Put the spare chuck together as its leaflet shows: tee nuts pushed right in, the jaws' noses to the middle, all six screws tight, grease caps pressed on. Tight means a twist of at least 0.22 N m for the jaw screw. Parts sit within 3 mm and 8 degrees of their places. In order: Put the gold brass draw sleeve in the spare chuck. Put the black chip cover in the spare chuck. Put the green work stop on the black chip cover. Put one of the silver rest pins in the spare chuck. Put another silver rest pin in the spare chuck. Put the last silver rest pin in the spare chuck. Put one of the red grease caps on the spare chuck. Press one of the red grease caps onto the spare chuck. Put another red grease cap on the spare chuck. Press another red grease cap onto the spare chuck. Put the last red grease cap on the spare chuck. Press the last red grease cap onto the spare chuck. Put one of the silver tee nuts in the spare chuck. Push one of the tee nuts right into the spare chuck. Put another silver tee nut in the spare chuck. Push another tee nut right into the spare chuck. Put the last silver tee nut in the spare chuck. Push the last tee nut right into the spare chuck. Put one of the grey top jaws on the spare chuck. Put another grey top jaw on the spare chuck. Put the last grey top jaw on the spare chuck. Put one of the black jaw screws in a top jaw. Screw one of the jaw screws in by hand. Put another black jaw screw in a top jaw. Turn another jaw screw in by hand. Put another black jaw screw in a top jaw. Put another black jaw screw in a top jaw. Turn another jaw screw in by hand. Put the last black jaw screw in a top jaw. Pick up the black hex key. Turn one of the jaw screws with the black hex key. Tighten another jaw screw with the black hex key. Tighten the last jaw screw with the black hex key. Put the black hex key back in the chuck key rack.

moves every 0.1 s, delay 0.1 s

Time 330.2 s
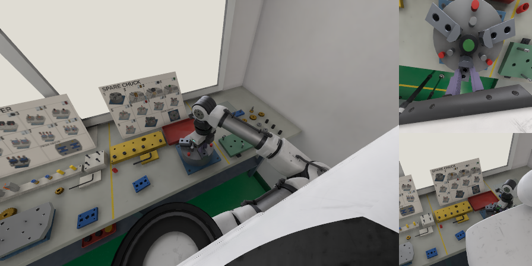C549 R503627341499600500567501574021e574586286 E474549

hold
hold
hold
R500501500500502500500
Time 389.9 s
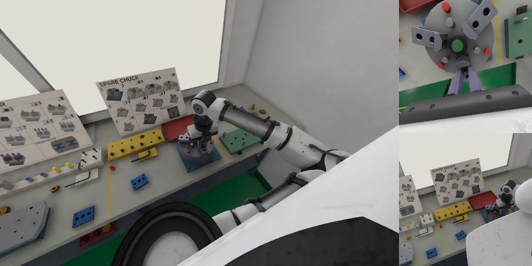C549 R503621341499600501595500531015e574571285 E474549

R498500499499519500500
R499500499500512500500
R499500499500505500500
hold
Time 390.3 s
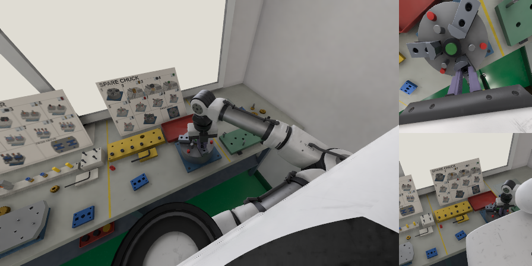C549 R503621341500600501599500510015e574570285 E474549

hold
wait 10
R499500499500500500514
R499500499500500500506
hold
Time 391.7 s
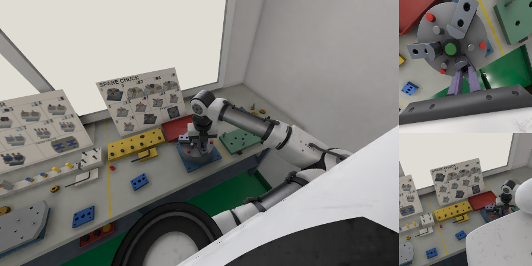C549 R503621340500600501600500509020e574570285 E474549

hold
hold
hold
R500500501500499500500
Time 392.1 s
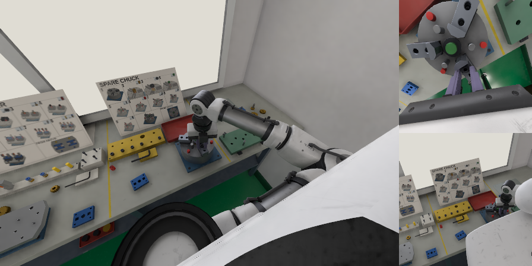C549 R502621340500600501600500509021e574570285 E474549

R501500500500493500500
R501500500500485500500
R501500500500481500500
R501500501500480500500
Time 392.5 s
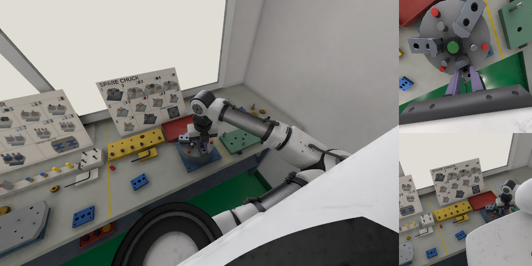C549 R503621340500600501596500526021e574571285 E474549

R501500501500480500500
R501500501500479500500e500501500
R501500500500479500500
R501500500500480500500
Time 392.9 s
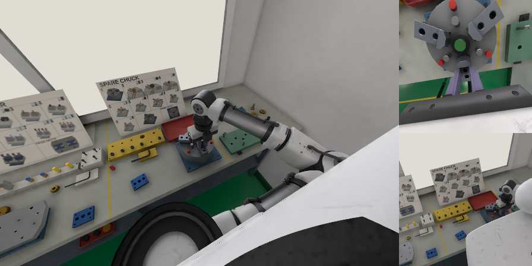C549 R503621341499600501584500554021e574573285 E474549

R501500501500480500500
R501500501500481500500
R500500500500487500500
R500500500
